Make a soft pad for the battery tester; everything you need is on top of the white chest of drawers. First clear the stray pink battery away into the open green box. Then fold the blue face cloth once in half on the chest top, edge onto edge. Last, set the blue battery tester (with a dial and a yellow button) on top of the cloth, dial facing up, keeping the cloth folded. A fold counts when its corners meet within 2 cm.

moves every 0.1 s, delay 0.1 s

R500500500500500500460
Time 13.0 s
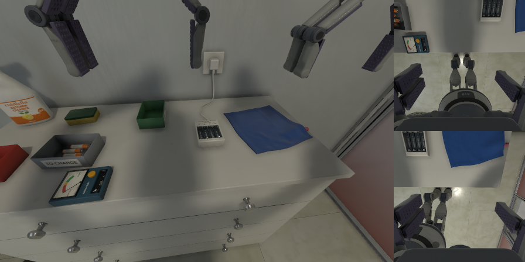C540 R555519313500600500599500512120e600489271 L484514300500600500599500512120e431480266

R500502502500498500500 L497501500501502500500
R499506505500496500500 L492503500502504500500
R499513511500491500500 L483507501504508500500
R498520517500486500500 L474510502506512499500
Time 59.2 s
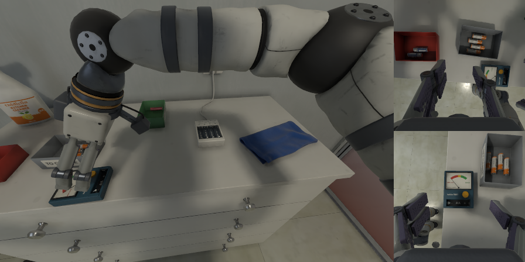C540 R445559300452587491483501599106e541510301 L397540300495596528597498523049e377524234

L446494493498490501500
L450494494498491501500
L461496496498493502500
L474497497499495502500
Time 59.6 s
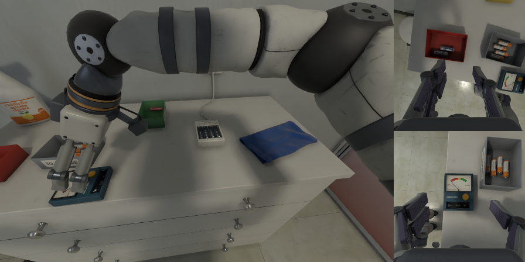C540 R444558299451587492484500599106e540510301 L376537297493597525594498534049e376524231

L487498498
hold
L499500500500499501500
hold
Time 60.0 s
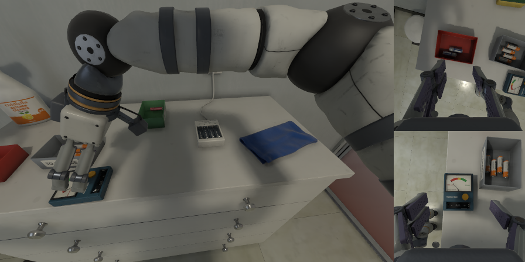C540 R444558299450587492484500599106e540510301 L371537296491597524593500537049e376524231

hold
R498505500
R495512499
R491521497e493513502
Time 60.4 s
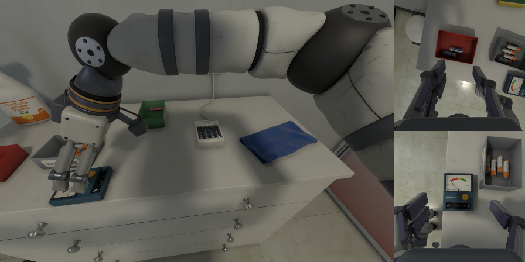C540 R444560300451587492484500599106e540510301 L371537296490597524593500538049e376524231

R489528496
R488531496500501500500
R489527497
R492519498
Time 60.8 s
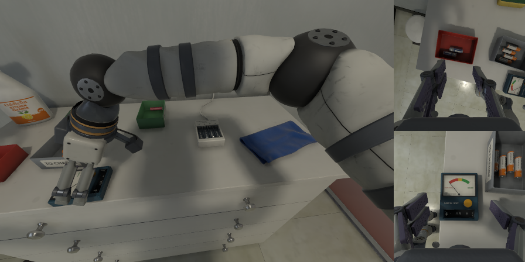C540 R439570298451587492484500599106e536515301 L371536296490597524593500538049e376524230

R496512499
hold
R500502500
hold
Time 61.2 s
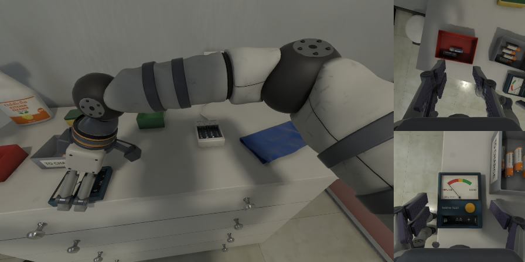C540 R438575297451587492485500599106e533517301 L371536296490597524593500538049e376524231

R500500500500500500462
hold
hold
hold
hold
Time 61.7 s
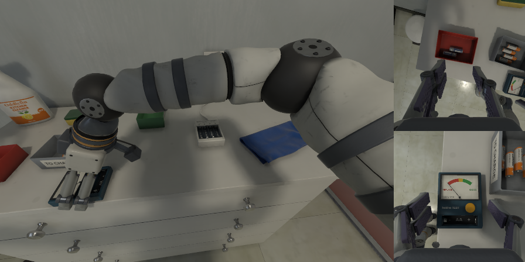C540 R438575297450587492485500599092e533517301 L371536296490597524593500538049e376524231

hold
hold
hold
R500497500
R500493500
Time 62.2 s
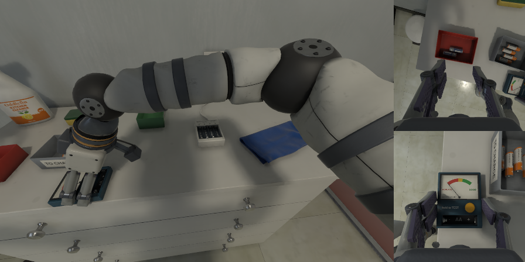C540 R438575297450587492485500599079e533517301 L371536296490597524593500538049e376524231

R501484501
R504476502
R507471502e507489499
R508470502e508489500
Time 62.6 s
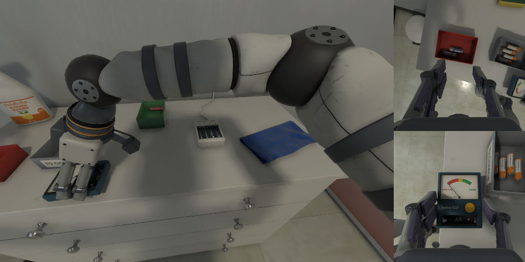C540 R439568298450587493485500599079e534514300 L371536296490597524593500538049e376524231

R506476502
R505484501
R502491500
hold
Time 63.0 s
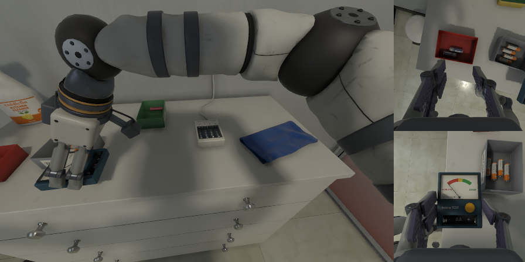C540 R441559299450587493485500599079e537510300 L371537296490597524593500538049e376524230

hold
hold
R507500502
R516500505500499500500
R531500510500498500500
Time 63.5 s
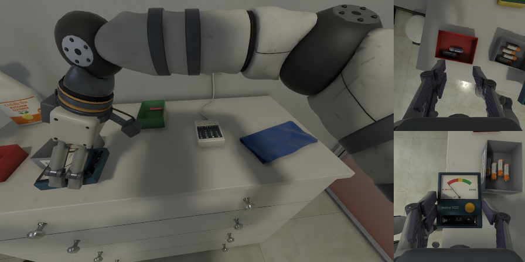C540 R442559299451587492485500599079e538510300 L371537296490597524593500538049e376524231

R542501513499497500500e540506509
R551501516499496500500e548510508
R554502517499496499500e549511505
R555502517500496499500e547509501
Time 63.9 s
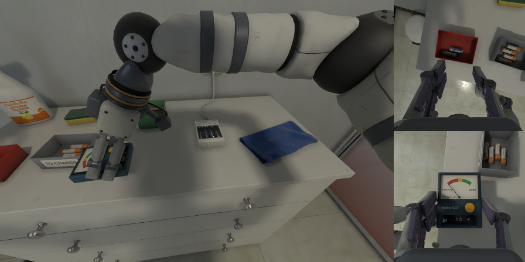C540 R457559304450586491481500598079e553512303 L371537296490597524593500538049e376524230

R555502517500496499500e547508497
R555501517500496499500e546509494
R555501517500496499500e545510491
R556502517499496499500e543512489
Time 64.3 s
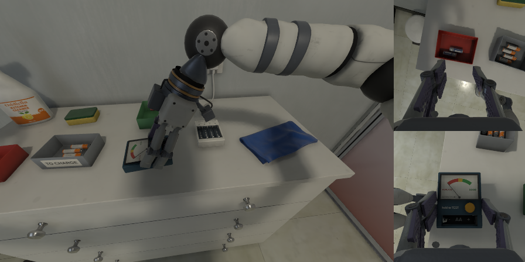C540 R479559311450586489476499597079e573515302 L371537296490597524593500538049e376524230

R555501517499496499500e539510487
R556501517499496499500e537510485
R555500517500496499500e532510485
R556501517500496499500
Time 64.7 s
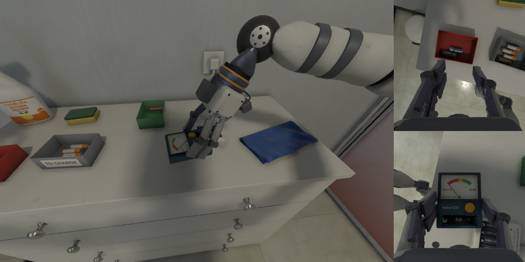C540 R501560317451586485471500596079e590520297 L371537296490597524593500538049e376524230

R556501517500496499500
R556501517500497499500
R555500517500497499500
R555501517500496499500e515507489
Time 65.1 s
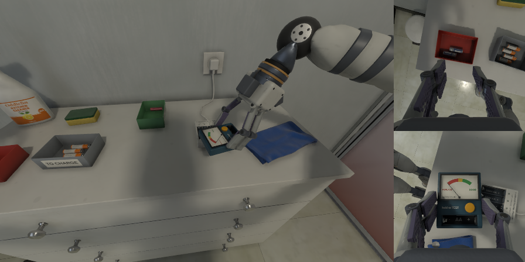C540 R523560324452586483466500594079e601523291 L371537297490597524593500538049e376524230

R556502518500496499500
R556503518500496499500
R555502517500497499500
R553502516500497499500
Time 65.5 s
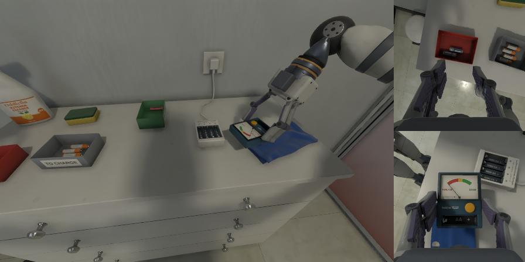C540 R545560331453586480461500592079e607525286 L371537296490597524593500538049e376524230

R549502515500497499500
R538502512500497499500
R525502508
R513501504 L499500500
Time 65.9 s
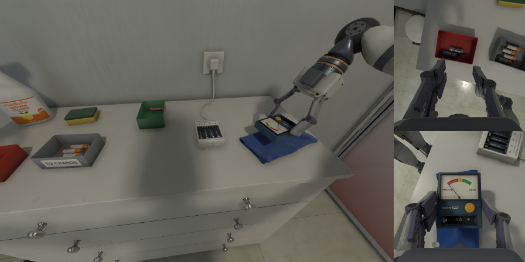C540 R564561337453586478457500590079e607525286 L371537296490597524593500538049e376524230

hold
hold
hold
R501504500
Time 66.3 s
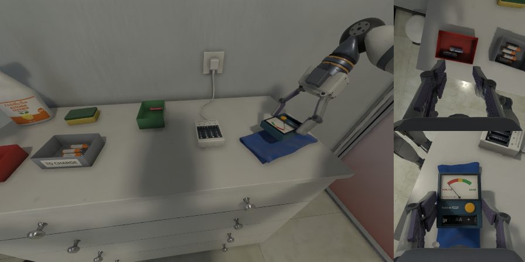C540 R567561338455586478457500590079e607525286 L371537296490597524593500538049e376524231

R502510501
R504517501
R506521502e503511498
R505520502e502511499
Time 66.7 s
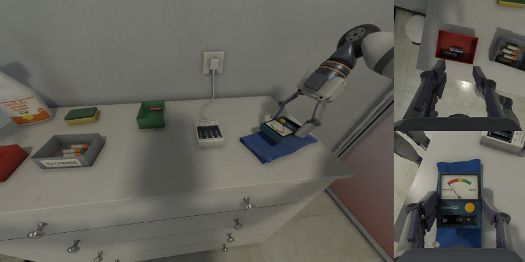C540 R568565338455586478456500590079e608526286 L371537296490597524593500538049e376524231

R504517501
R502510501
R501507500
hold
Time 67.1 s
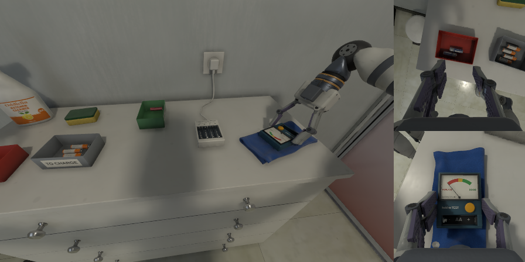C540 R570572339454586478457500590079e608530286 L371537297490597524593500538049e376524231

hold
hold
R500501500500500499526
hold
hold
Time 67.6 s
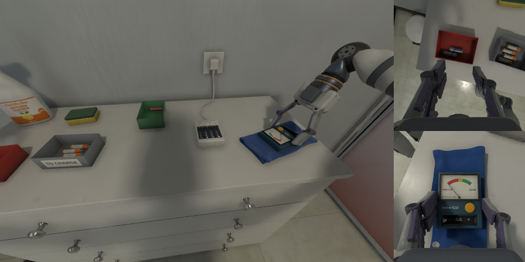C540 R570573339455586478457500590079e608530286 L371537297490597524593500538049e376524231

hold
hold
hold
hold
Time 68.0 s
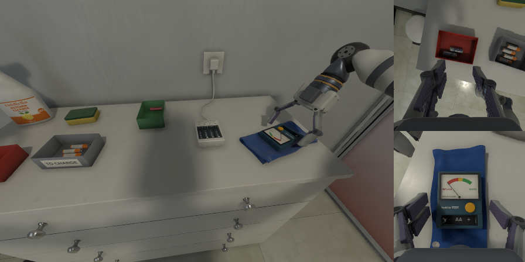C540 R570573339455587478457501590105e608530286 L371537296490597524593500538049e376524230

hold
R500497500
R501493501
R503486502
R506478502
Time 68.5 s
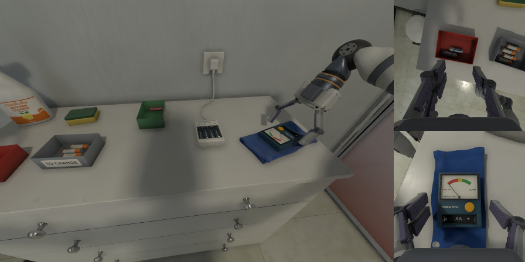C540 R570571339455587478457500590105e608529286 L371537296490597524593500538049e376524231

R507470501
R508463500
R508459497
R508458495e496477499
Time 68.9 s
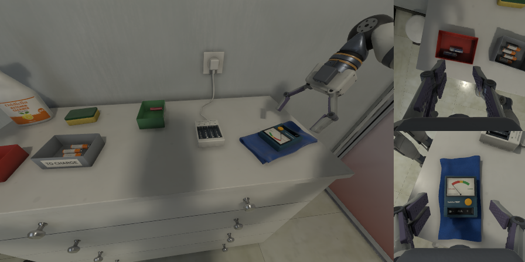C540 R573558340455587478457500590105e606525287 L371537297490597524593500538049e376524231

R507463494e495476497 Le500501500
R506472495e495479498
R503484497e497488497
R502493499e498494499
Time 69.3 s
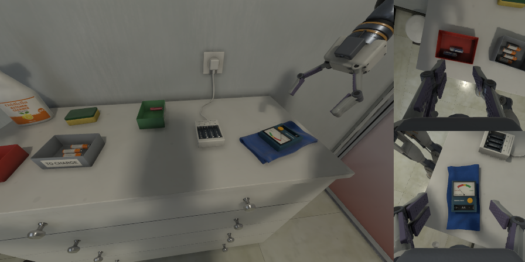C540 R576545337455587478457500590105e605516286 L371537296490597524593500538049e376524231

hold
hold
hold
hold
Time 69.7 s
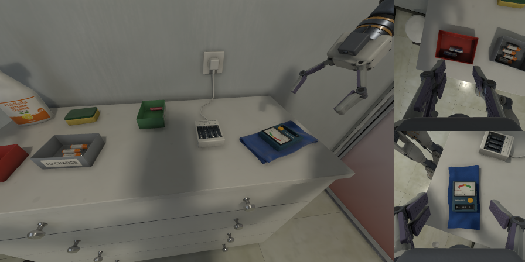C540 R576544337455587478457500590105e604514286 L371537296490597524593500538049e376524231

hold
hold
hold
hold
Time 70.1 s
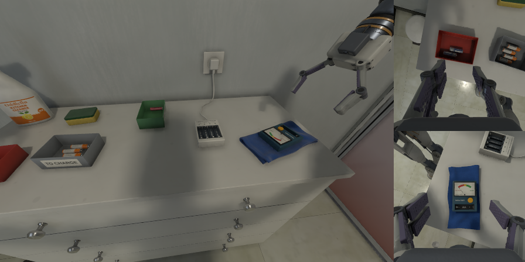C540 R576544337455587478457501590105e604514286 L371537296490597524593500538049e376524231

hold
hold
hold
hold
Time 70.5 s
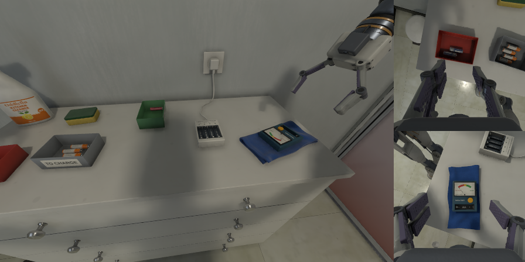C540 R576544337455587478457501590105e604514286 L371537296490597524593500538049e376524231

done
